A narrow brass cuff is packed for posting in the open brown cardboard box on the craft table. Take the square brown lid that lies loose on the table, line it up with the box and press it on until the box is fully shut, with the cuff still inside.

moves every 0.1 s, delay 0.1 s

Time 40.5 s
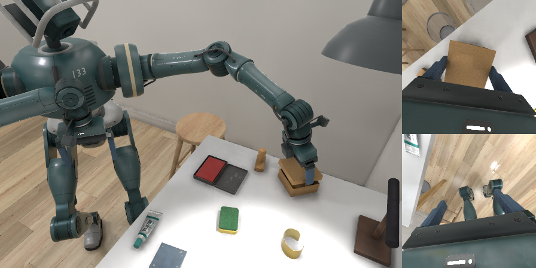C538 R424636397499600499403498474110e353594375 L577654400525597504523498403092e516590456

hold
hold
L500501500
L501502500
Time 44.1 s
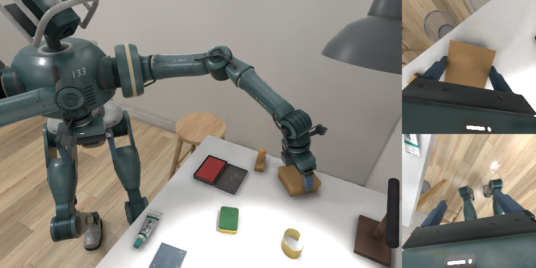C538 R424636397499600499403498474110e353594375 L578662400525597504524497403092e516593456

L501504500
L500504500e499498495
L501504500e498497495
L501504500e499498495
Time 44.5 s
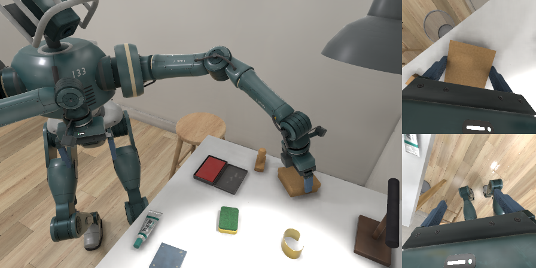C538 R424636397499600499403498474110e353594375 L578663400525597504524497403092e516592454

L501504500500500500500
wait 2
L501503500
L501502501
L501499501
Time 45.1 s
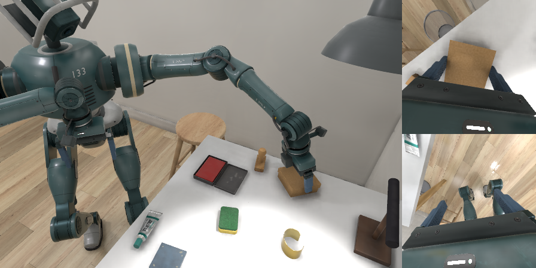C538 R424636397499600498403498474110e353594375 L578663400525597504524498403092e515592454

L501496500
L501495500
L500495500
L500497500
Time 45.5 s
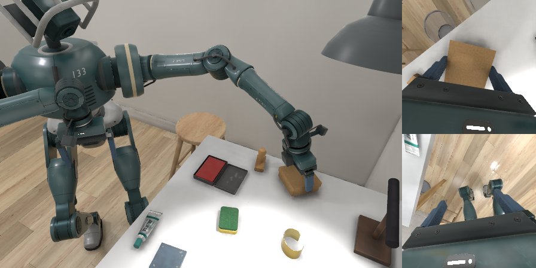C538 R424636397499600499403498474110e353594375 L578662400525597504524497403092e515592454

hold
hold
hold
L500502500
L499504500
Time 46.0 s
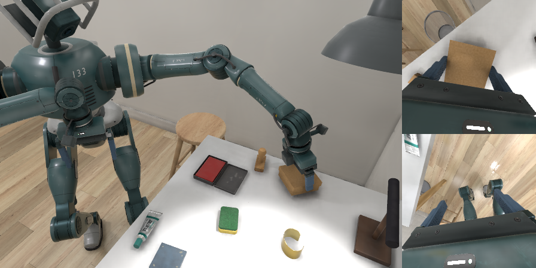C538 R424636397499600499403498474110e353594375 L578662400525597504524497403092e515591454

L499504500
L500503500
L500502500
L499502500
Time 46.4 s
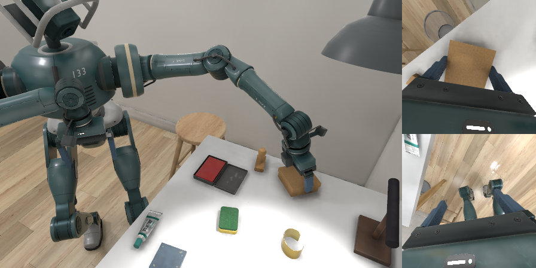C538 R424636397499600499403498474110e353594375 L578663400525597504524497403092e515592454

L499501500
hold
hold
L500501500500500500518
hold
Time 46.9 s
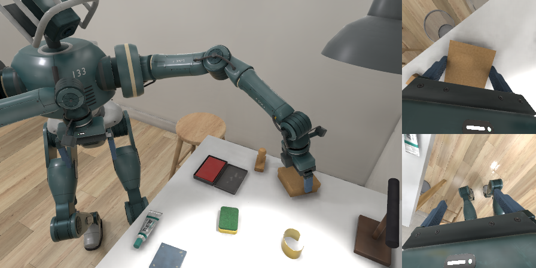C538 R424636397499600499403498474110e353594375 L578663400525597504524498403092e515592454

hold
hold
hold
hold
L500498500
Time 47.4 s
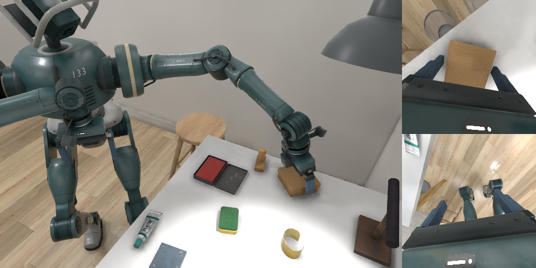C538 R424636397499600499403498474110e353594375 L578664400525597504524498403110e515592454

L500494500
L500490501
L499486501
L498482501
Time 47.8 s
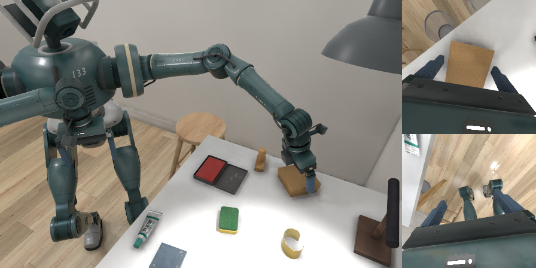C538 R424636397499600499403498474110e353594375 L578661401525597504524497403110e515591455

L496478500
L494477500
L492478499
L489480498
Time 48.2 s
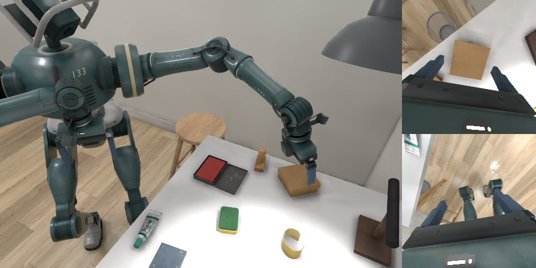C538 R424636397499600499403498474110e353594375 L576652401525597504524497403110e515587457

L487481496
L485482496
L483483496
L483485496
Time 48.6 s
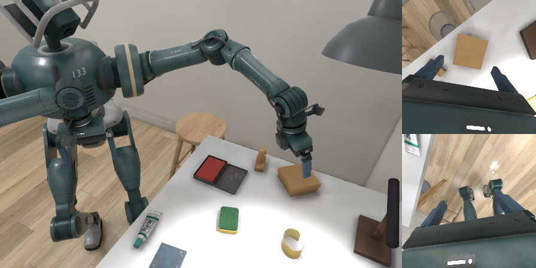C538 R424636397499600499403498474110e353594375 L569643399525597504524497403110e513580460

L485487495
L488491496
L490493497
L493496498
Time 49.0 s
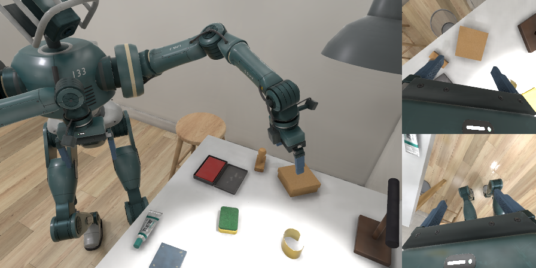C538 R424636397499600499403498474110e353594375 L564639398525597504524497403110e512578461

hold
hold
hold
hold
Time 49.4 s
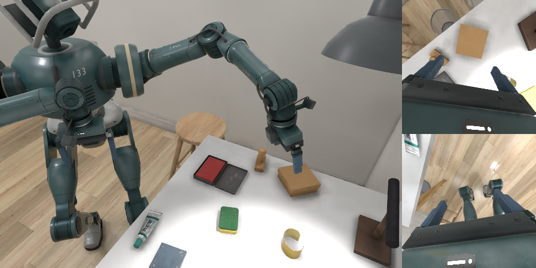C538 R424636397499600499403498474110e353594375 L563638397525597504524498403110e512577461

hold
hold
hold
hold
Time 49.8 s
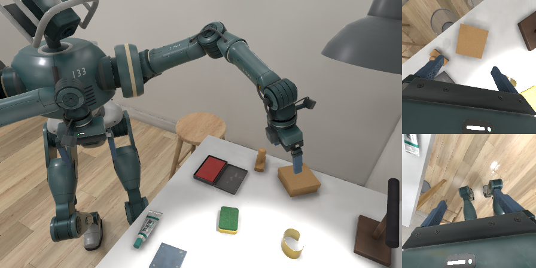C538 R424636397499600499403498474110e353594375 L563638397525597504524498403110e512577461

hold
hold
hold
hold
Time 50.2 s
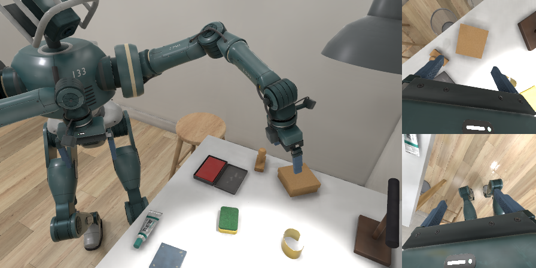C538 R424636397499600499403498474110e353594375 L563638397525597504524498403110e512577461

done
